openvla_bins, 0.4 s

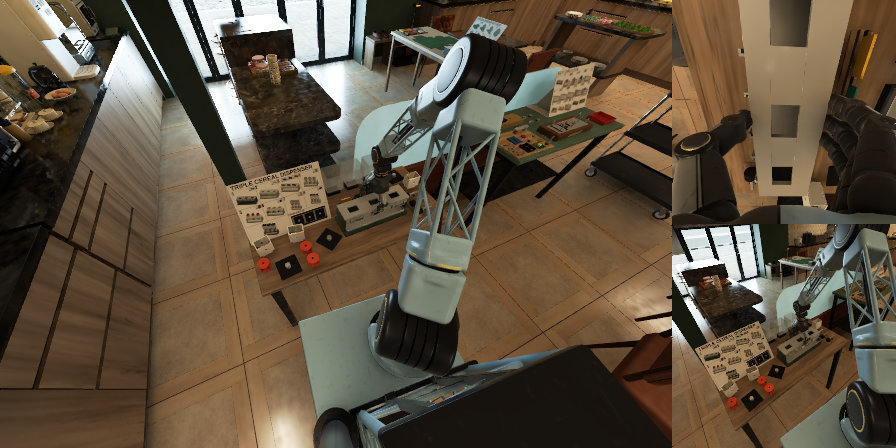R 188 -113 1103, -1 58 81, -40 -75 53, 93, tips 0 -53 176, 30 63 178, 0 63 178, -30 63 178. Base. Camera 938, 0 -59 -80

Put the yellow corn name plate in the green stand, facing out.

128 128 128 128 128 128 132 128 116 129 128 140 129 128 140 128 128 140 129 128 128 128
